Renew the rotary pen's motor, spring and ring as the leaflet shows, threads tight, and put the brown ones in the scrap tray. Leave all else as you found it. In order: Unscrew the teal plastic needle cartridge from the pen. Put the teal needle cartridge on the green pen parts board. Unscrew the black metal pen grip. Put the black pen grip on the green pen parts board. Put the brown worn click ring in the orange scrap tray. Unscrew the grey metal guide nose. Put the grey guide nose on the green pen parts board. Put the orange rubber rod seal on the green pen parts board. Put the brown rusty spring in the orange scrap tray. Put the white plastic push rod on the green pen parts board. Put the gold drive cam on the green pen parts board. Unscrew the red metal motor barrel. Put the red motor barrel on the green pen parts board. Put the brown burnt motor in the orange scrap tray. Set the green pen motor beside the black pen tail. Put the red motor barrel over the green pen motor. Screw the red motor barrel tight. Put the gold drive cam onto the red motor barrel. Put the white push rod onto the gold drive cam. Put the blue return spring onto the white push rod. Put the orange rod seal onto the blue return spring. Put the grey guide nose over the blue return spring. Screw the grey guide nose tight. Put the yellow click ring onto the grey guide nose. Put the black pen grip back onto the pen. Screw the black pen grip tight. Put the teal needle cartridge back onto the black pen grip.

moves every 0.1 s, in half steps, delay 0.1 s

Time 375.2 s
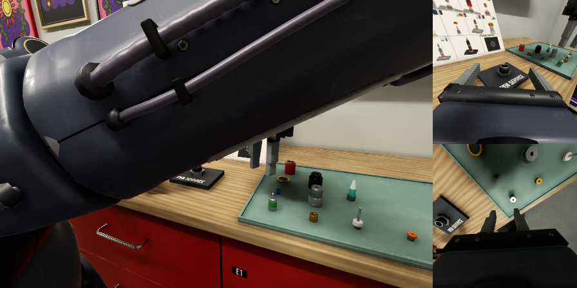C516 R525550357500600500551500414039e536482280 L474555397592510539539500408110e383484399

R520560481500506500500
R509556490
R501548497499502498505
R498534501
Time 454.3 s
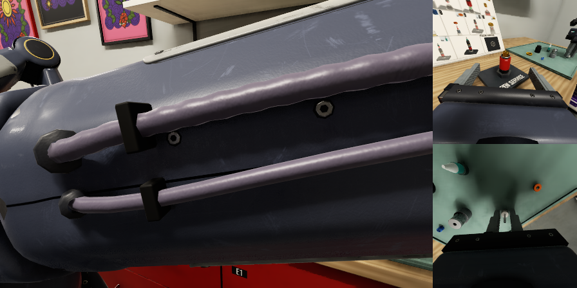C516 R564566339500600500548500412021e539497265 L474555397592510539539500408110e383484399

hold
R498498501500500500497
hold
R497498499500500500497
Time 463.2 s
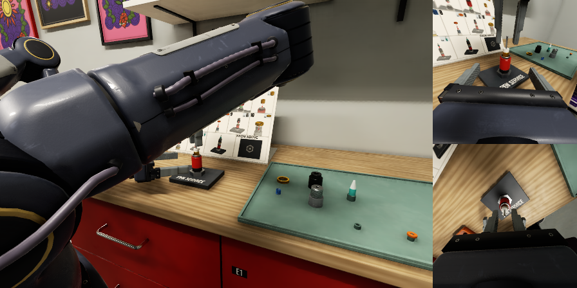C516 R484540401500600500548500412028e519486332 L474555397592510539539500408110e383484399

R545468472
R562488463
R569500458e535500448
R571510457
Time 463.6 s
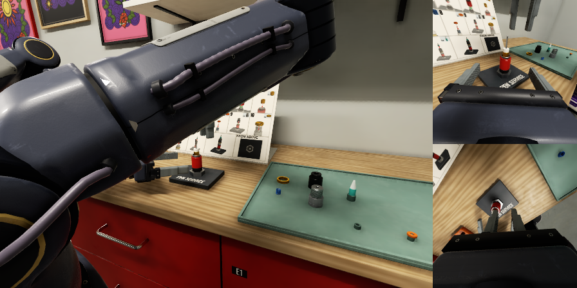C516 R496537395500600500548500412028e525484322 L474555397592510539539500408110e383484399

R570514460500500500503
R571516462e529510451
R568518461
R567524459499500498497
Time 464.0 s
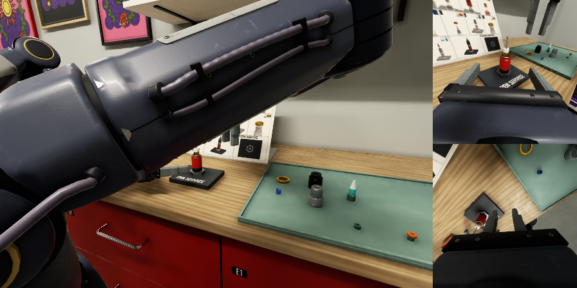C516 R511541386499600500548500412031e531486311 L474555397592510539539500408110e383484399

R565528459e522514454
R562532463
R565540464
R561548465
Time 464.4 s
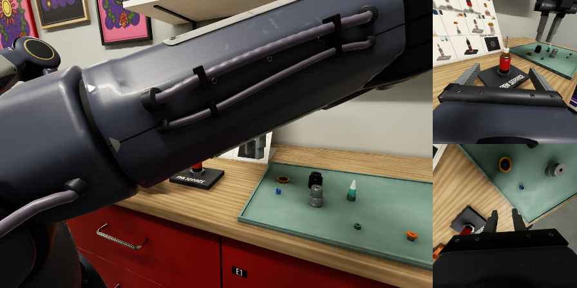C516 R525548378500600500548500412028e536488301 L474555397592510539539500408110e383484399

R554554469500500500497e516532467
R540556477
R528554484
R514546492
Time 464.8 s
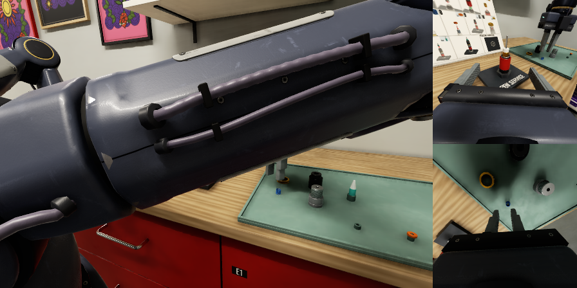C516 R535560373499600500548500412025e539495295 L474555397592510539539500408110e383484399

R505540496
R499530498e505522502
R499520498
R497510499
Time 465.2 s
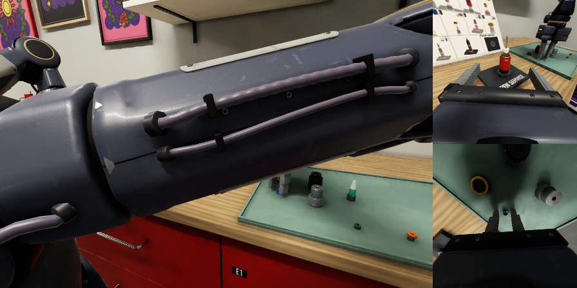C516 R536567373500600500548500412025e540499295 L474555397592510539539500408110e383484399

hold
R497498499
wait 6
R499498498500500500497
hold
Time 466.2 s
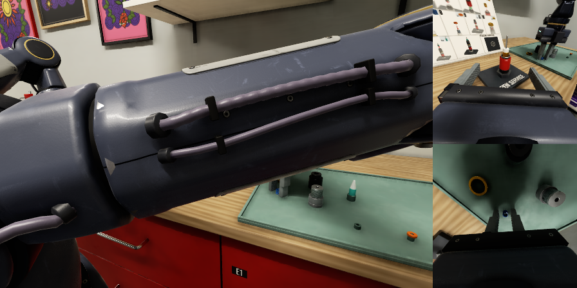C516 R536568373500600500548500412025e540499295 L474555397592510539539500408110e383484399

hold
hold
hold
R497498499500500500497
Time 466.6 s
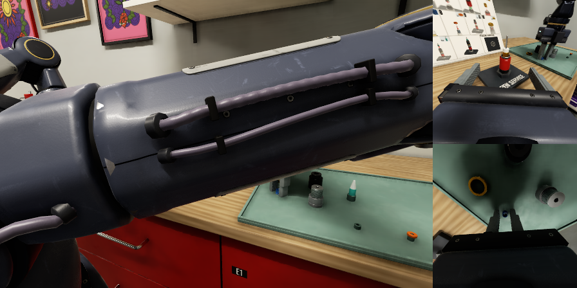C516 R536568373500600500548500412022e540499295 L474555397592510539539500408110e383484399

hold
R499498498502500499497
hold
R497498499500500500497
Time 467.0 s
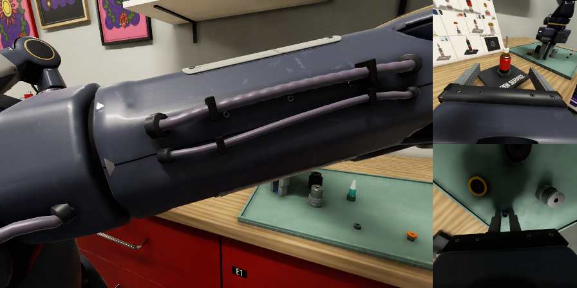C516 R536568373500600500548501412016e540499295 L474555397592510539539500408110e383484399

hold
R497498499500500500497
hold
R497498499499500498497
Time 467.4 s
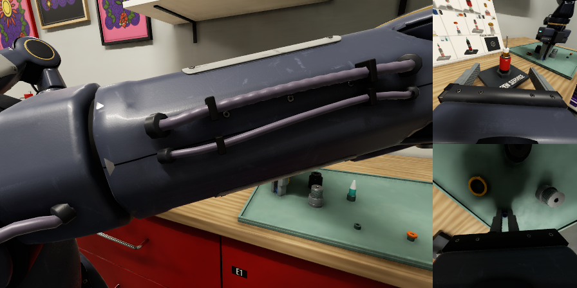C516 R536568373500600500548500412011e540499295 L474555397592510539539500408110e383484399

R497498499
R497498499500500500500
hold
hold
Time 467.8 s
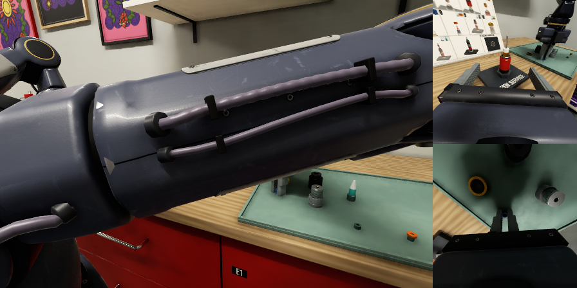C516 R536568373500600500548500412011e540499295 L474555397592510539539500408110e383484399

R497486499
R497472499
R494456500
R486448504e493480505
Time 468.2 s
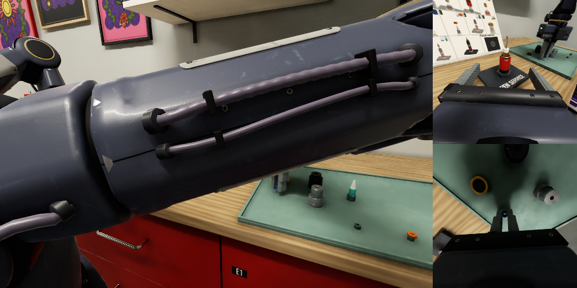C516 R536563373500600500548500412011e539496295 L474555397592510539539500408110e383484399

R472440512
R458438520
R445440525
R438448528e485480537
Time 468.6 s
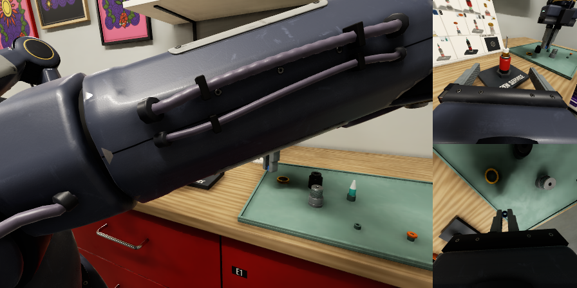C516 R528550377500600500548500412011e536489299 L474555397592510539539500408110e383484399

R433454532
R432460535
R431464538e479490552
R429466538
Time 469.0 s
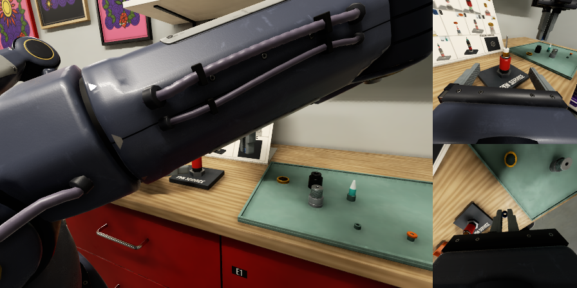C516 R514542384500600500548500412011e532486308 L474555397592510539539500408110e383484399

R429472538
R426474536
R424478536e469498556
R427482537
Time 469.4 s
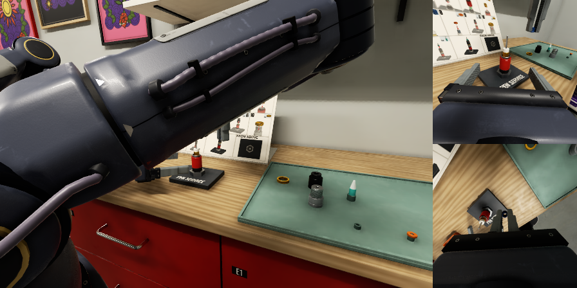C516 R499536392500600500548500412011e526484319 L474555397592510539539500408110e383484399

R435488536
R444492532
R453498526
R461502521e479510533
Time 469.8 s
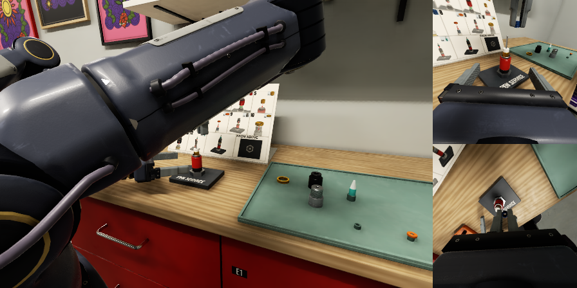C516 R486535400500600500548500412011e519483329 L474555397592510539539500408110e383484399

R477510512
R489514505
hold
R499502498
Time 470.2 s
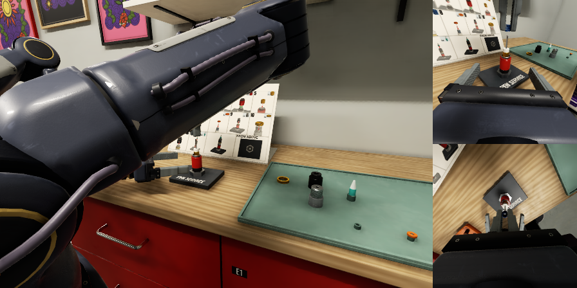C516 R483537402500600500548500412011e518485332 L474555397592510539539500408110e383484398

hold
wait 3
R498498496
hold
hold
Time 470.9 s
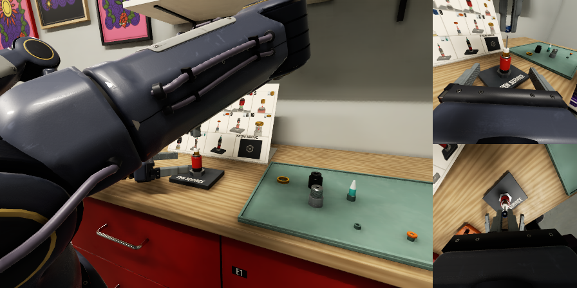C516 R483537402500600500548500412011e518485332 L474555397592510539539500408110e383484398

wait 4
R499500498
hold
hold
R498502496
R500506496
R500506496
R498508496
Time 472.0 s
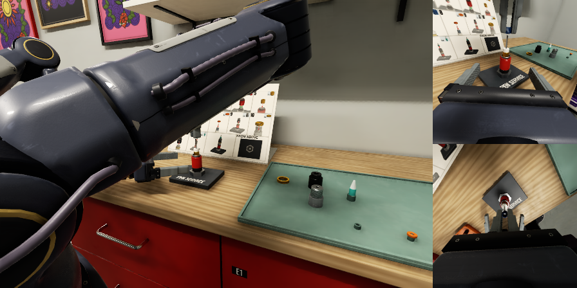C516 R484538401500600500548500412011e519486331 L474555397592510539539500408110e383484398

R497510497
R497512499
R498512501
R499514498
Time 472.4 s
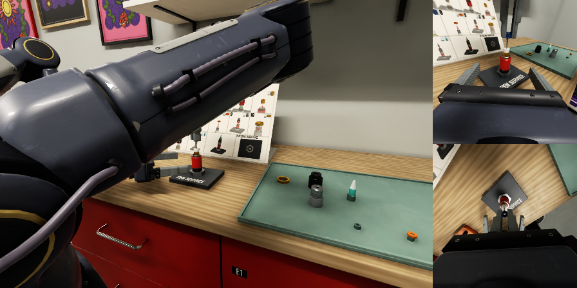C516 R483541401500600500548500412011e519487332 L474555397592510539539500408110e383484398

R499514498
R499512498
R499512498
R499512498
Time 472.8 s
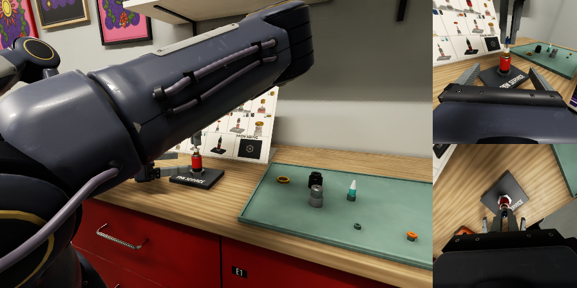C516 R483544401500600500548500412011e520488332 L474555397592510539539500408110e383484398

R501510497
hold
R499500498
hold
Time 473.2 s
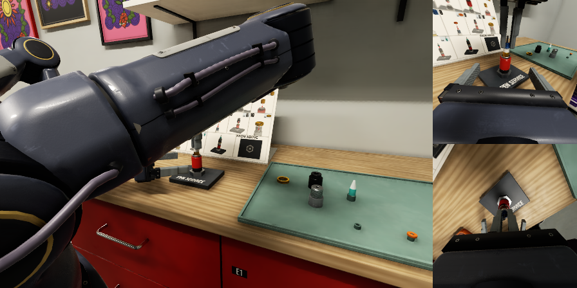C516 R484546401500600500548500412011e520488332 L474555397592510539539500408110e383484398

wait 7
R498498501
hold
R497500499500500500513
hold
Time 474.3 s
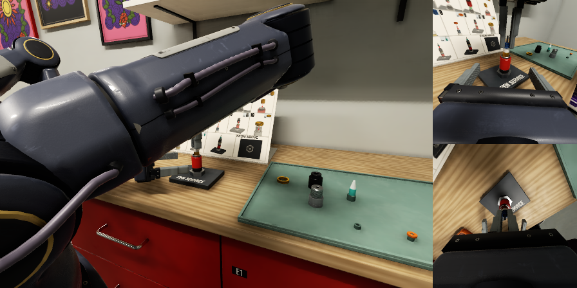C516 R483546401500600500548500412011e520488332 L474555397592510539539500408110e383484398

hold
R499498498
hold
hold
hold
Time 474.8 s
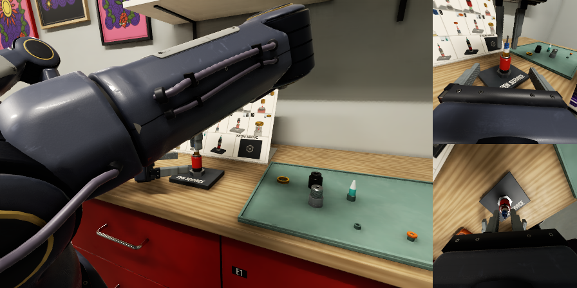C516 R483546401500600500548500412024e520488332 L474555397592510539539500408110e383484398

hold
R497486499e499502503
R499472498
R502458495
R510450487
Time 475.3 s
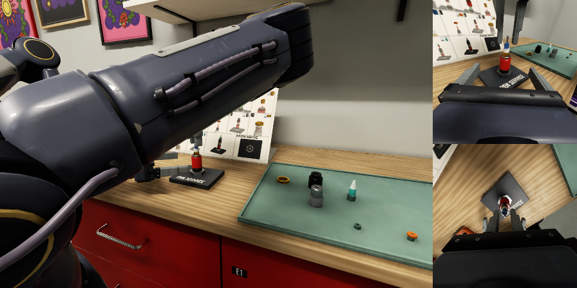C516 R484541401500600500548500412024e519487331 L474555397592510539539500408110e383484399

R533462471
R559482455e535492448
R573496447
R574500445
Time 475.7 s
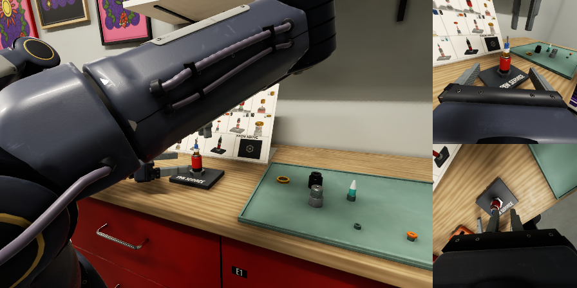C516 R495536393500600500548500412024e525483321 L474555397592510539539500408110e383484399

R573502446e533502434
R571502446
R572504444
R570504445e523500436
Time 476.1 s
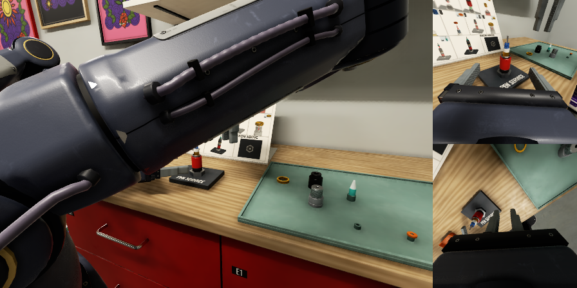C516 R511537382500600500548500412024e532483306 L474555397592510539539500408110e383484398

R573506446
R575506447
R573506446e514506440
R570506444500500500505
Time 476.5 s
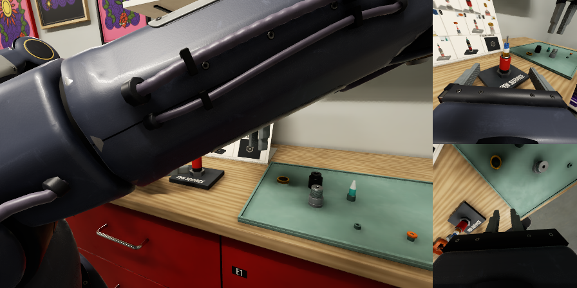C516 R527538370500600500548500412024e535483292 L474555397592510539539500408110e383484399

R573510446
R575510447e507510449
R573512447
R570512449499500498505
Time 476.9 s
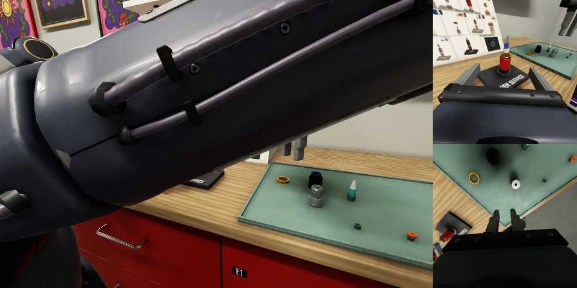C516 R543541359499600500548501412029e537485281 L474555397592510539539500408110e383484399

R569512447499500498497e503510460
R568512445
R568516445
R567520448e503520471
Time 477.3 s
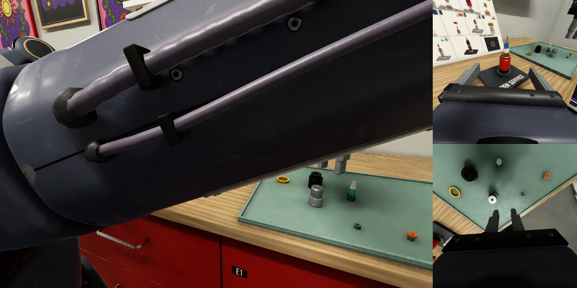C516 R558544348500600500548500412026e537487272 L474555397592510539539500408110e383484399

R568524450
R566528451
R565532453499500498504
R562538457e508532488
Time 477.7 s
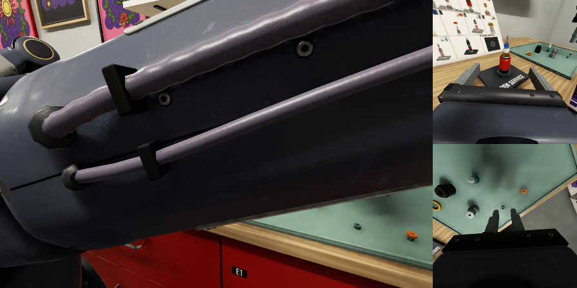C516 R573551337500600500548500412026e538491267 L474555397592510539539500408110e383484399

R552544463
R538548471
R521546483502500499504
R510540492502500499497
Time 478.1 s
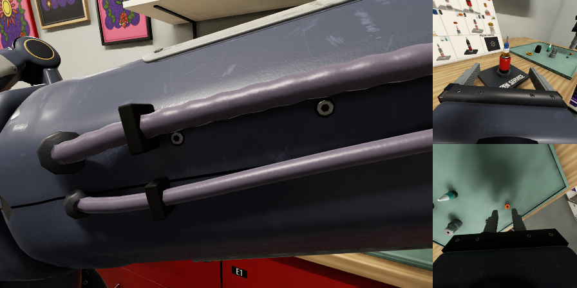C516 R582561331500600500548500412030e539498266 L474555397592510539539500408110e383484399

R500532496
R498522496
R497512497
R497502499
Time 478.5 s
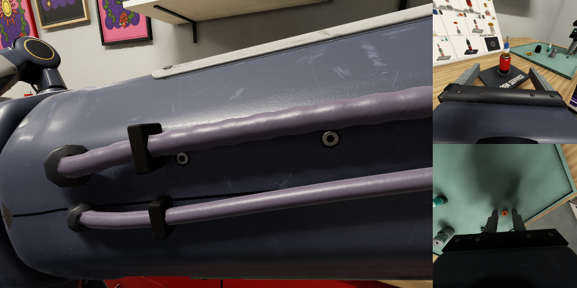C516 R583567330500600500548500412027e540500265 L474555397592510539539500408110e383484399

hold
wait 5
R496496500
hold
hold
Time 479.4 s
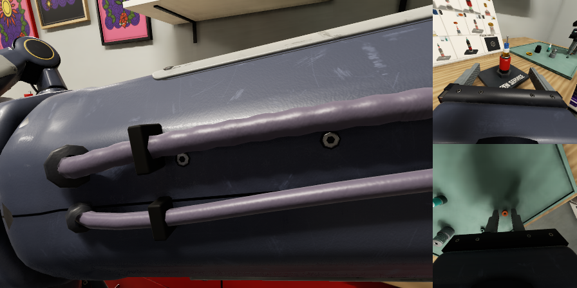C516 R583567331500600500548500412027e540500265 L474555397592510539539500408110e383484399

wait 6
R499498498500500500497
hold
hold
hold
hold
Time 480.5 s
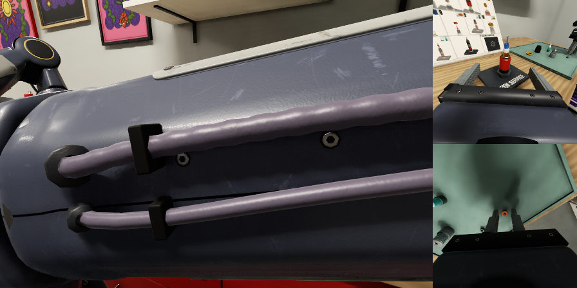C516 R583567330500600500548500412024e540500265 L474555397592510539539500408110e383484399

R497498499500500500497
hold
R497498499500500500497
hold
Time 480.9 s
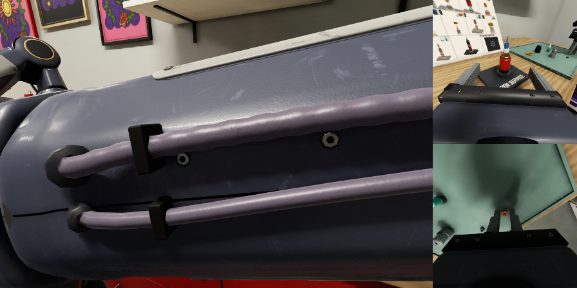C516 R583567330500600500548500412018e540500265 L474555397592510539539500408110e383484399

R498498501499500498497
hold
R497498499500500500497
hold
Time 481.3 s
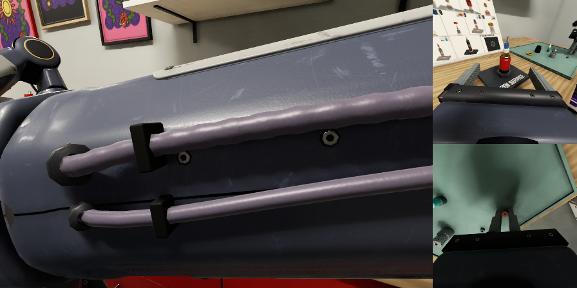C516 R583567331500600500548500412014e540500265 L474555397592510539539500408110e383484399

hold
R497498499500500500497
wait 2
R497484499
R498470501e498494501
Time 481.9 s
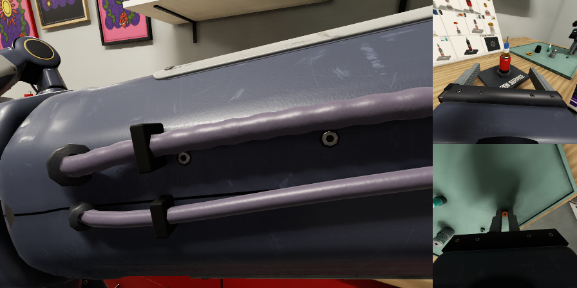C516 R583566330500600500548500412013e540500265 L474555397592510539539500408110e383484399

R492456506
R481446510
R460440523
R442440537e494468511
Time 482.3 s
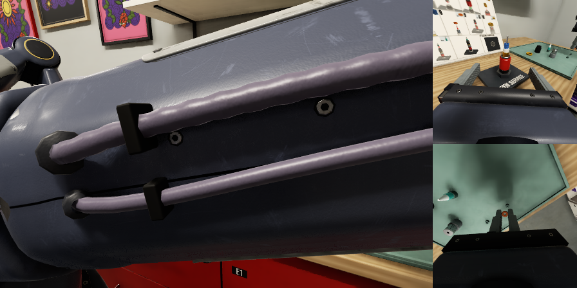C516 R579555333500600500548500412013e539494266 L474555397592510539539500408110e383484399

R432450546
R427456548
R424466547e497480523
R423470550
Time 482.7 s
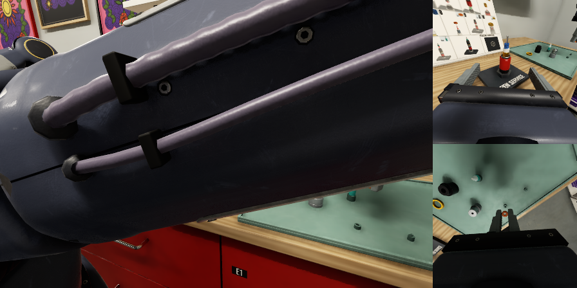C516 R564546343500600500548500412013e537488270 L474555397592510539539500408110e383484399

R424474552
R426476551e498488538
R424480552
R422480552
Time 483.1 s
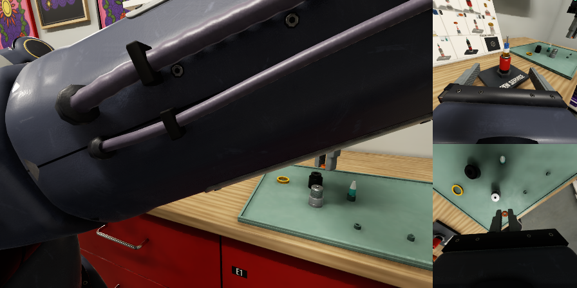C516 R549542355500600500548500412013e537485277 L474555397592510539539500408110e383484399

R420480553e497492549
R422482552
R424486552
R423486554e493498560
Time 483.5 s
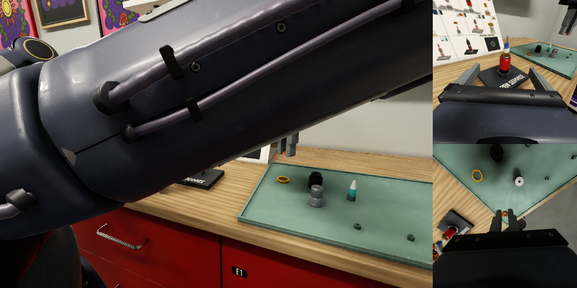C516 R532538366500600500548500412013e536483288 L474555397592510539539500408110e383484398

R422488552
R422490552
R422490552e487502566
R424490552
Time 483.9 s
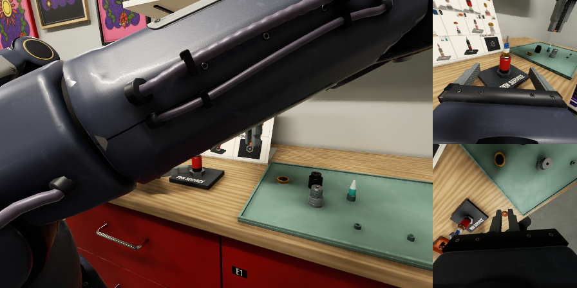C516 R516536378500600500548500412013e533482302 L474554397592510539539500408110e383484398

R422490552
R423492554e474504572
R423494554
R424496552
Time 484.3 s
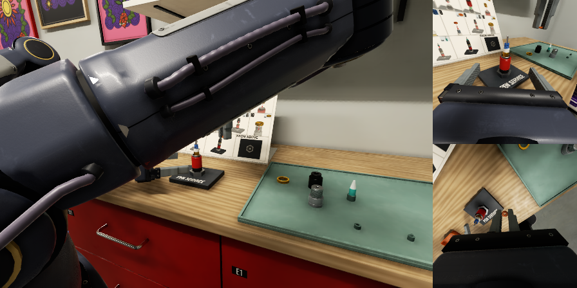C516 R500535390500600500548500412013e527482317 L474555397592510539539500408110e383484399

R432498544e467508562
R439502541
R449504534
R459506526
